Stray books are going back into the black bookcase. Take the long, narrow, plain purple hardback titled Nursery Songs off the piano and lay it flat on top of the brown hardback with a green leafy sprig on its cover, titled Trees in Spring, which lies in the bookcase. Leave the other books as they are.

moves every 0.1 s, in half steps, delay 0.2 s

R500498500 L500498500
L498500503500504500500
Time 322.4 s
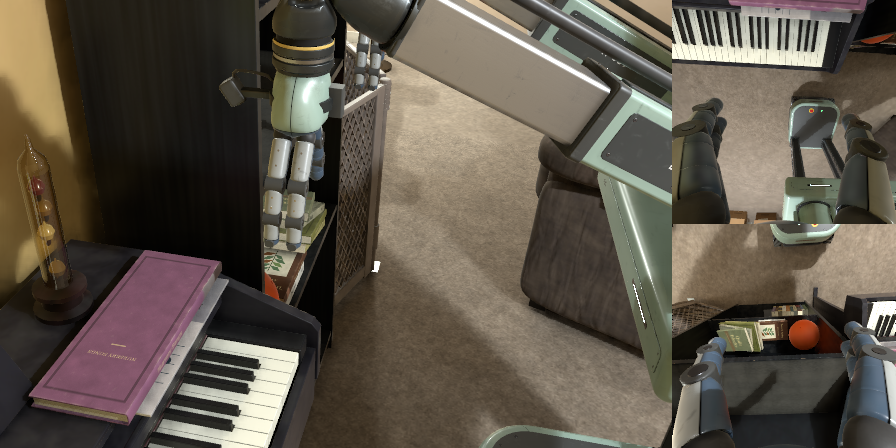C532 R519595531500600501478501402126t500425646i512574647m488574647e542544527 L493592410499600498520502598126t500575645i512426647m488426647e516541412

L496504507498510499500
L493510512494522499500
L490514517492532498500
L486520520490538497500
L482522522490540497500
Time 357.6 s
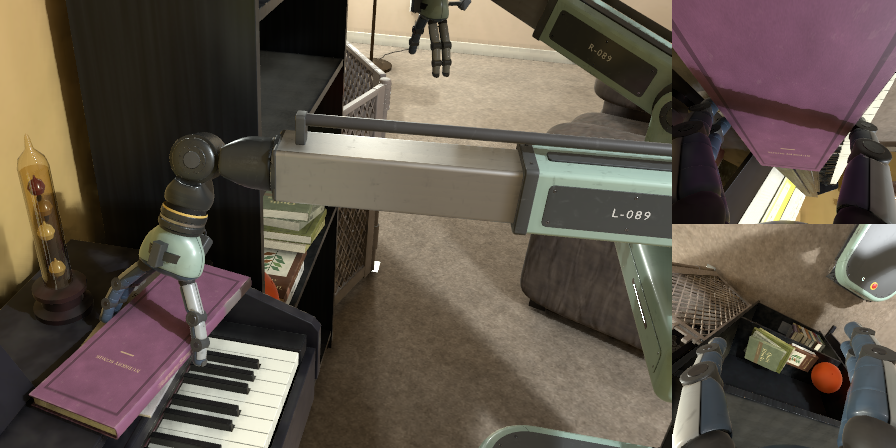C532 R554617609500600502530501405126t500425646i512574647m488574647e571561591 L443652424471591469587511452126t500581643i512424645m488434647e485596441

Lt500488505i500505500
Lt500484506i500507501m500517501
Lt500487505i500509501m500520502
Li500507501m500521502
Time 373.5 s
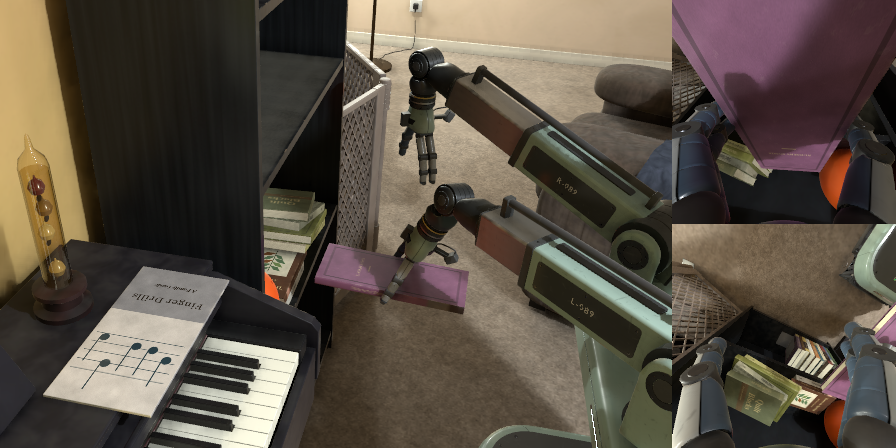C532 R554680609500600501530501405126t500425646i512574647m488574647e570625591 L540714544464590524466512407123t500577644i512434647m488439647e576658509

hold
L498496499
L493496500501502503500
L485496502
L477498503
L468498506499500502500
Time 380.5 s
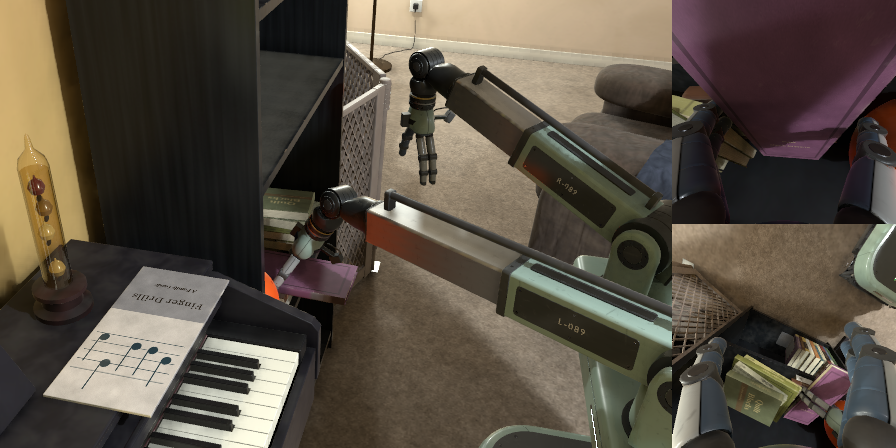C532 R554681609500600501530501405126t500425646i512574647m488574647e571625591 L480722558456586525464508407126t500589638i512429647m488432647e526667526

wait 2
L503498499
L508498498
L516494496
L525490494
L536484494
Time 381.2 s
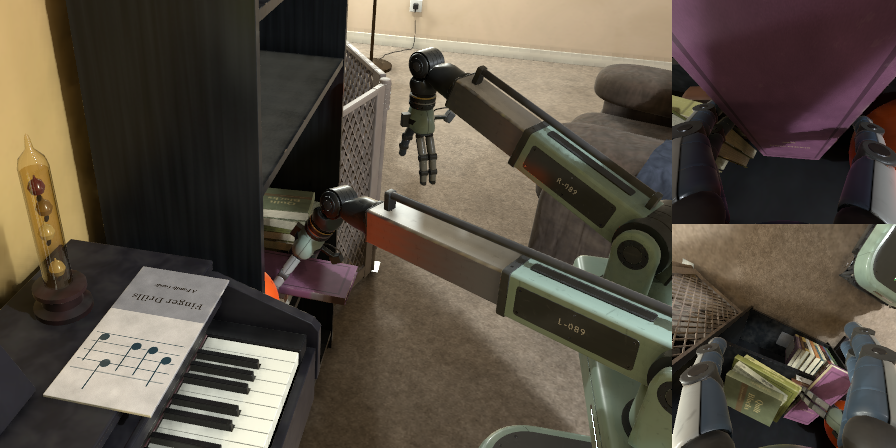C532 R554681609500600501530501405126t500425646i512574647m488574647e571625591 L481722558456586525464508407126t500585640i512429646m488435647e526668526

L545480492t500499500
L550474491
L554470488
L555470486t500500501
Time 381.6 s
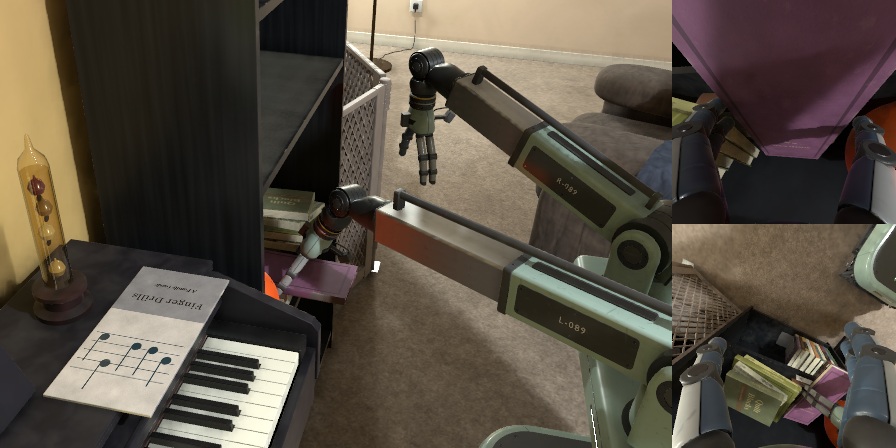C532 R554681609500600501530501405126t500425646i512574647m488574647e571625591 L486720557456586525464508407126t500585640i512429646m488435647e531666524

L557474483
L556480480
L558486477
L556492473
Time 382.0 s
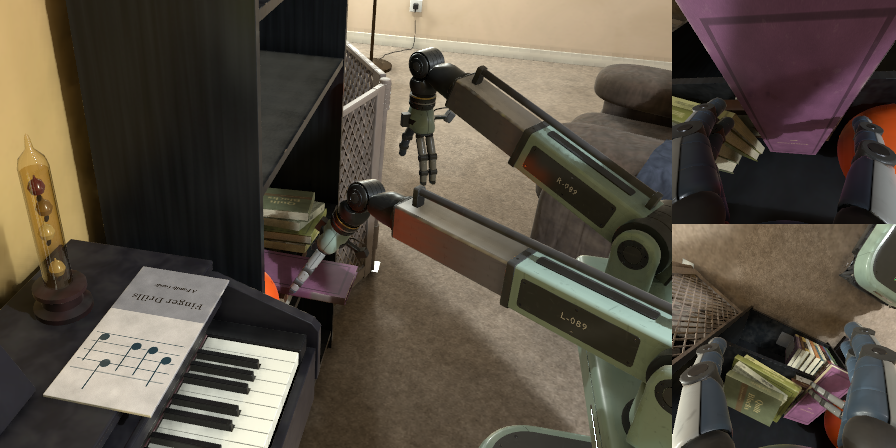C532 R554681609500600501530501405126t500425646i512574647m488574647e571625591 L495716555456586525464508407126t500585641i512429646m488435647e539662522

L555498470
L554500465
L553502459
L551502454
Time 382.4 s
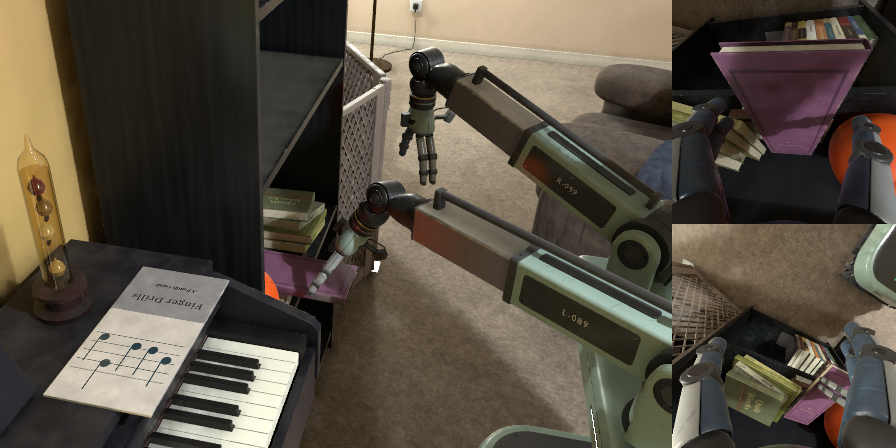C532 R554681609500600501530501405126t500425646i512574647m488574647e571625591 L504714551456586525464508407126t500585641i512429646m488435647e548661517

L549502450
L548502452
L547506454
L547514456
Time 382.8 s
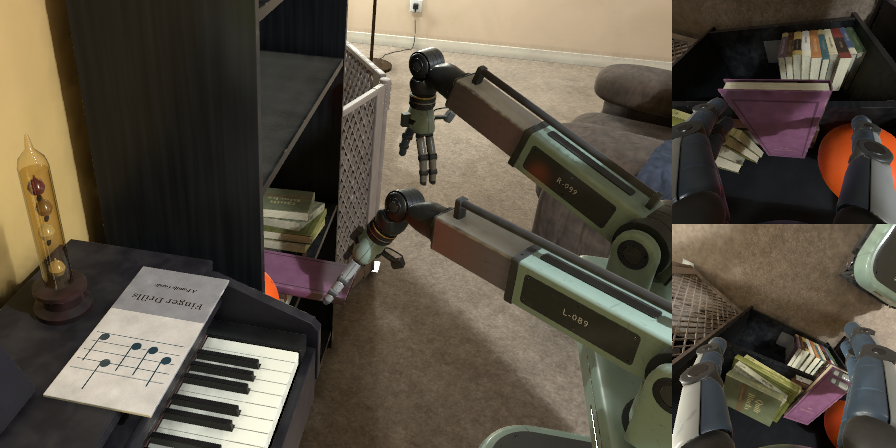C532 R554681609500600501530501405126t500425646i512574647m488574647e571625591 L513715544456586525464508407126t500585641i512429646m488435647e557662510

L547526456
L538532460
L525536466
L506532478
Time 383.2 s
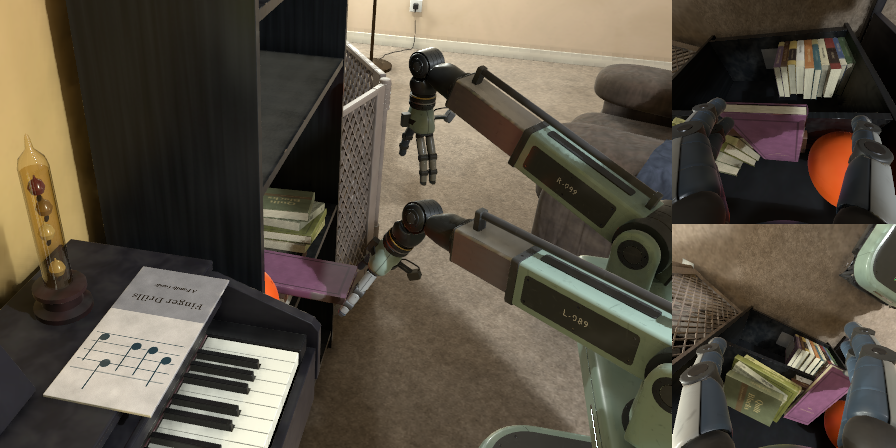C532 R554681609500600501530501405126t500425646i512574647m488574647e571625591 L520717537456586525464508407126t500585641i512429646m488435647e564663503

L493528489
L488520497
L488512500
L493506500
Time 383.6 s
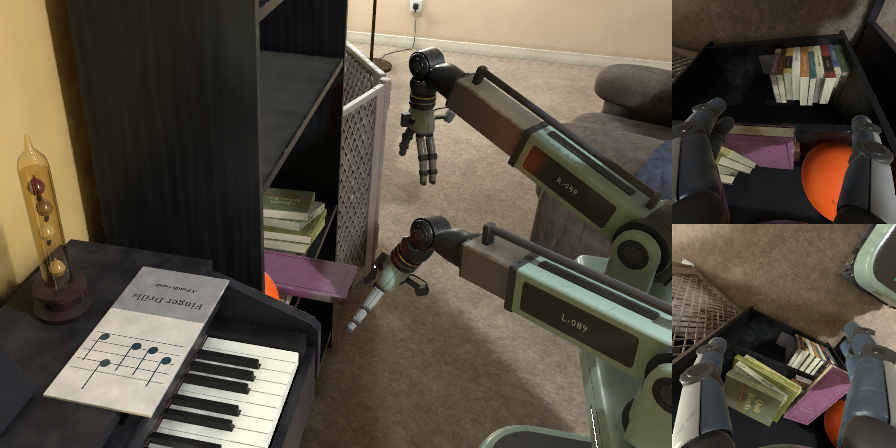C532 R554681609500600501530501405126t500425646i512574647m488574647e571625591 L523723532456586525464508407126t500585641i512429646m488435647e567668499

hold
L498500499
hold
hold
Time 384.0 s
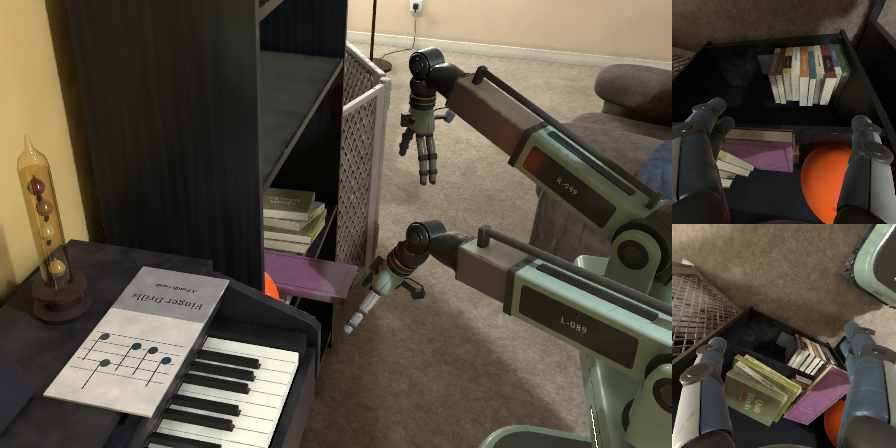C532 R554681609500600501530501405126t500425646i512574647m488574647e571625591 L521725532456586525464508407126t500585641i512429646m488435647e565669499

L498498499
L496498500
L493496500
L488496500
L485496498
L482496499
L481496500
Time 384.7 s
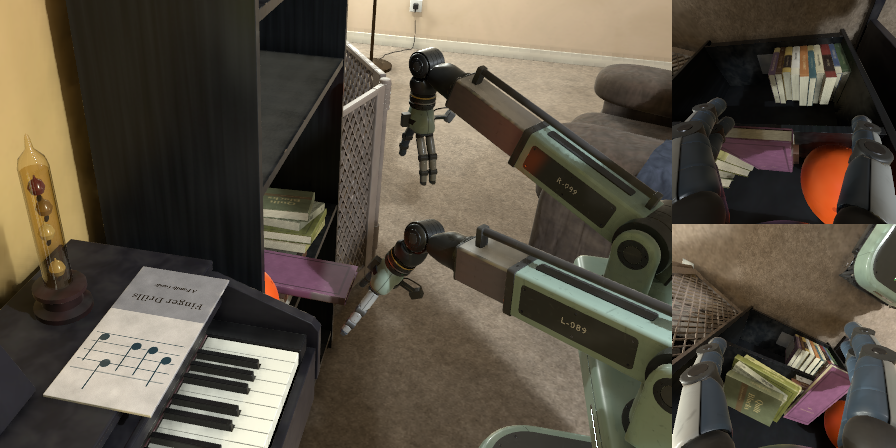C532 R554681609500600501530501405126t500425646i512574647m488574647e571625591 L520724532456586525464508407126t500585641i512429646m488435647e564669499

L480496502
L479498504
L481498505
L479498504m500500499
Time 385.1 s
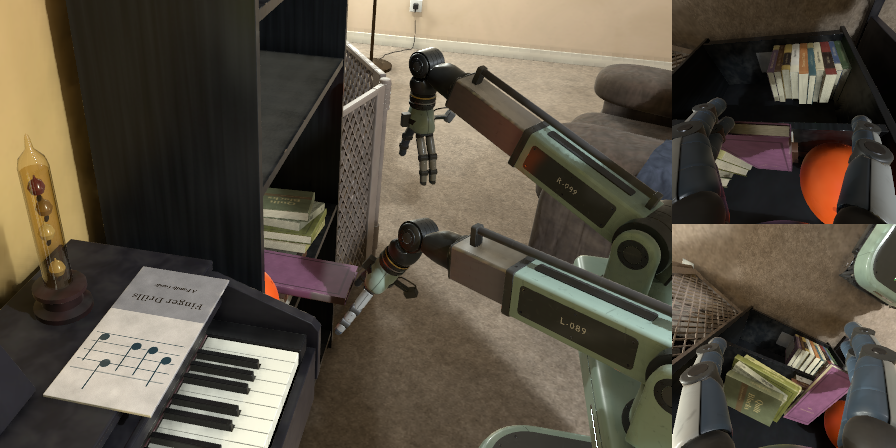C532 R554681609500600501530501405126t500425646i512574647m488574647e571625591 L517724533456586525464508407126t500585641i512429646m488435647e562669500

L479498504
L476498504m500501499
L476496504500498500500m500502500
L477496503
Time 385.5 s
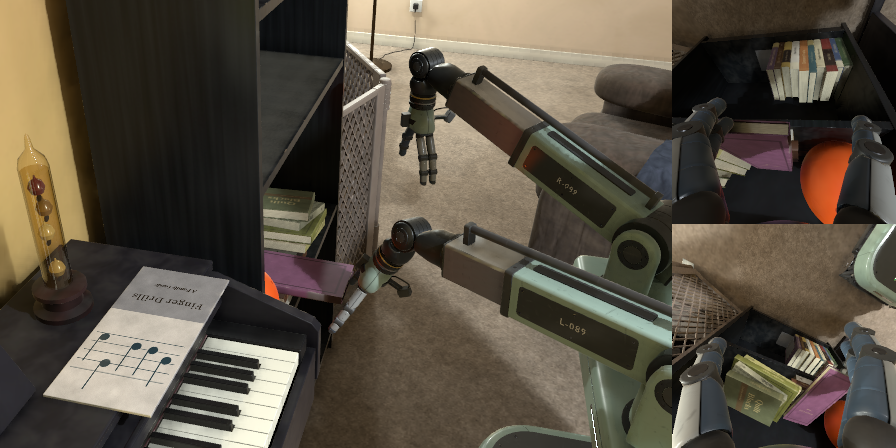C532 R554681609500600501530501405126t500425646i512574647m488574647e571625591 L514724533456586525464508407126t500585641i512429646m488434646e559669501

L477496503m500502501
L480498502m500502502
L479498504
L482498503m500501502
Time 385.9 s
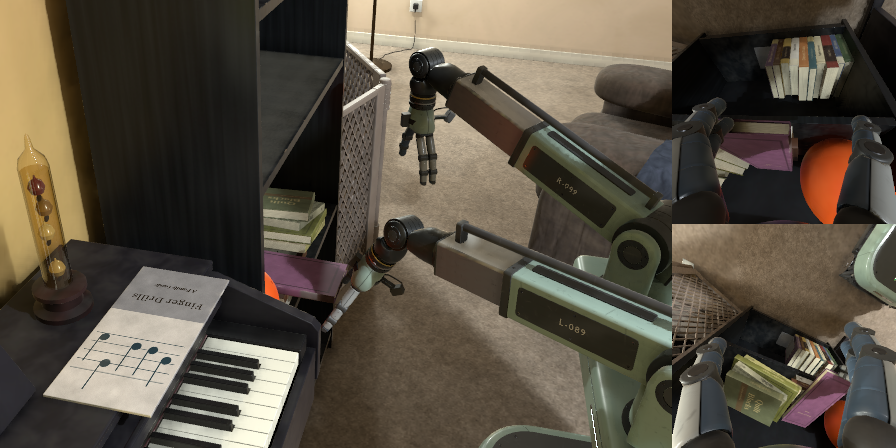C532 R554681609500600501530501405126t500425646i512574647m488574647e571625591 L511724534456586524464508407126t500585641i512429646m488434646e556669502

L482498503
L486498503m500502501
Lm500503500
L495498501m500504499
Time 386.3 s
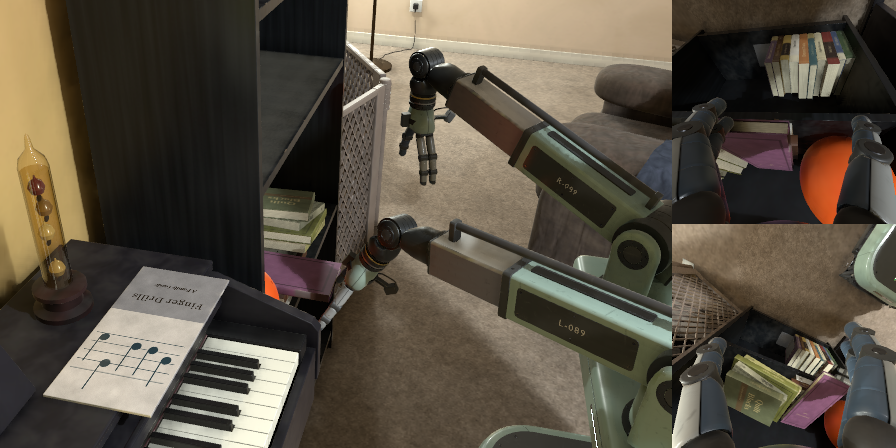C532 R554681609500600501530501405126t500425646i512574647m488574647e571625591 L508724535456586524464508407126t500585641i512429646m488434648e553669503

Lm500501498
Lm500500497
Lm500499498
Lm500498499
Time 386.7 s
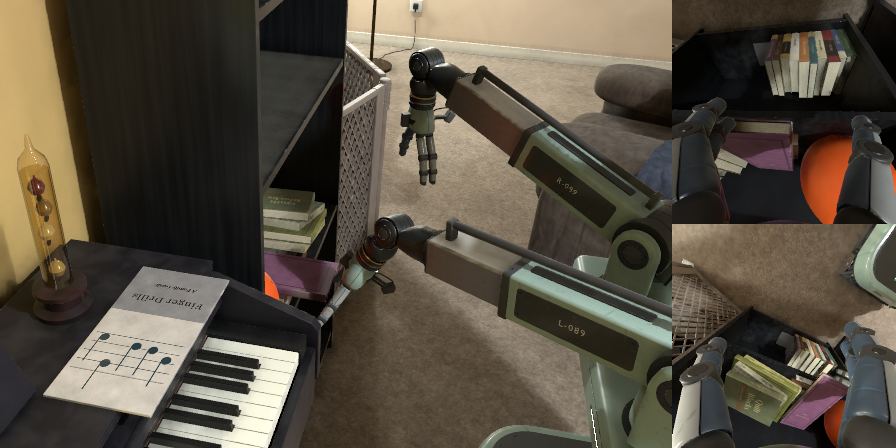C532 R554681609500600501530501405126t500425646i512574647m488574647e571625591 L507724535456586524464508407126t500585641i512429646m488436647e552669503

Lm500497501
L505500499t500498500i500489496m500482497
L514500497t500510491i500477487m500470487
L532496494t500518484i500470482m500466481
L556490489m500478486
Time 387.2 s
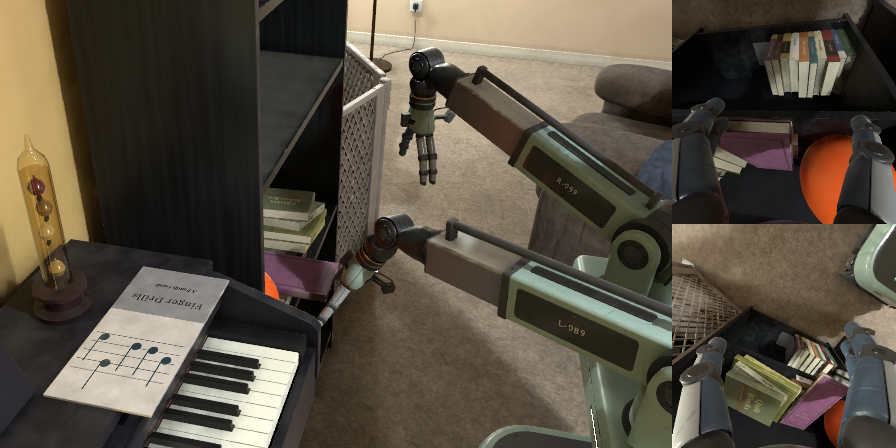C532 R554681609500600501530501405126t500425646i512574647m488574647e571625591 L507724535456586524464508407126t500584641i512424645m488425644e552669503

L571484487
L578476484i500496497
L576468483
L573460483
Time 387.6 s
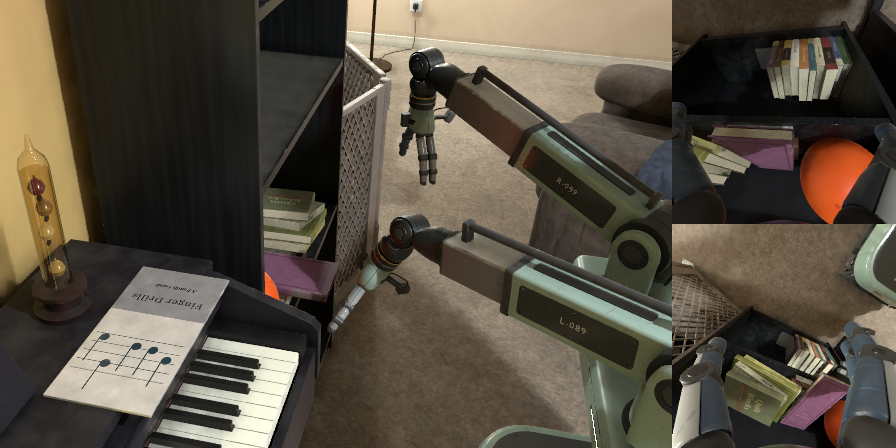C532 R554681609500600501530501405126t500425646i512574647m488574647e571625591 L515722533456586524464508407126t500601626i512399630m488398629e558668501

L570452484
L566446488
L563440489
L561436492
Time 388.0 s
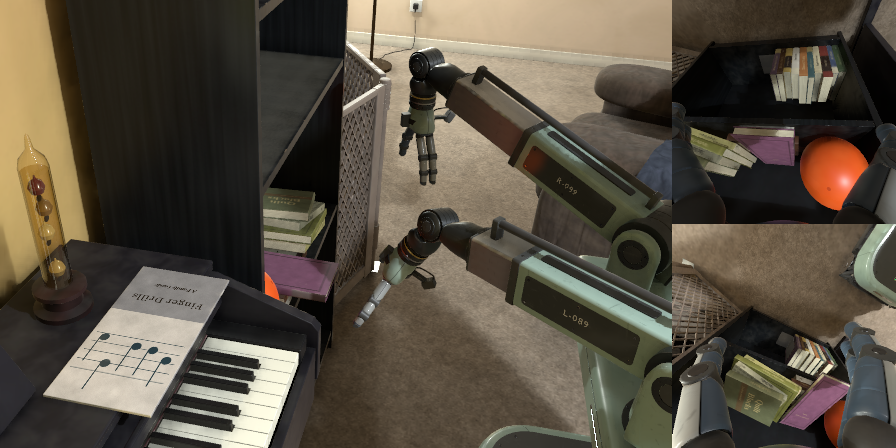C532 R554681609500600501530501405126t500425646i512574647m488574647e571625591 L527716531455586524464508407126t500602626i512398629m488397628e570663498

L558432493
L557424495
L547430496
L534444497
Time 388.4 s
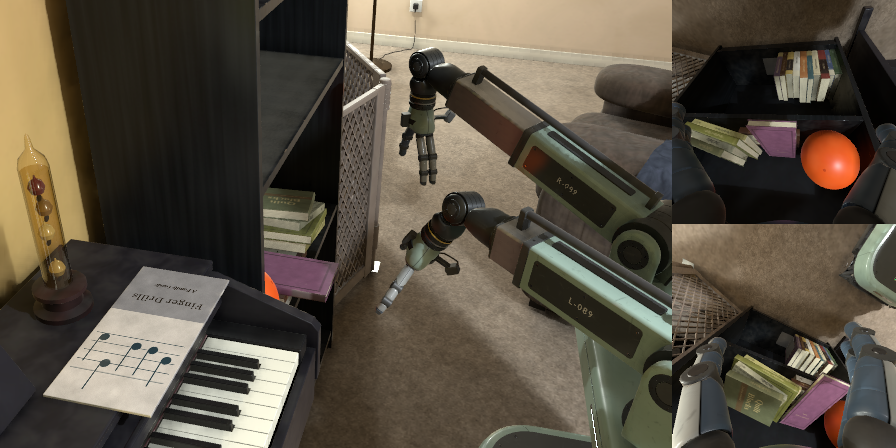C532 R554681609500600501530501405126t500425646i512574647m488574647e571625591 L537706530456586524464508407126t500602626i512398629m488397628e579655495

L517464499
hold
hold
hold
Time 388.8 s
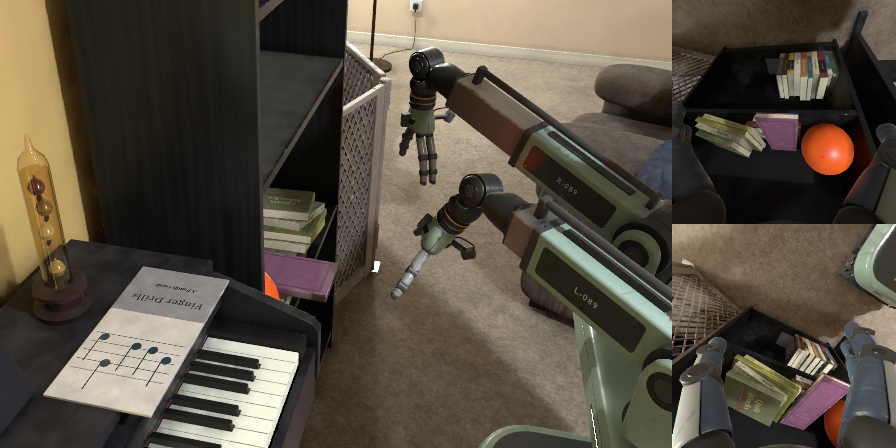C532 R554681609500600501530501405126t500425646i512574647m488574647e571625591 L543697529456586524465508407126t500602626i512398629m488397628e584648494

hold
hold
hold
hold
